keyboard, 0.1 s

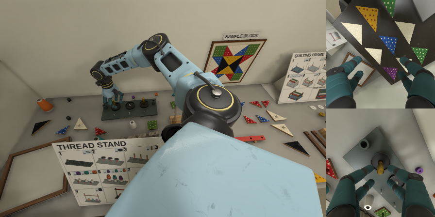R -276 566 481, 0 100 0, 49 0 87, 28, tips 19 -22 131, 19 22 131, -19 22 131, -19 -22 131. L -481 323 -189, 0 100 0, -55 0 -83, 80, tips 18 48 131, 19 -48 131, -19 -49 131, -19 48 131. Base. Head -64 52. Camera 635, 0 79 61, 100 0 0

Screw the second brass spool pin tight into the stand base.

R> d1 r1 w3 q8 x1
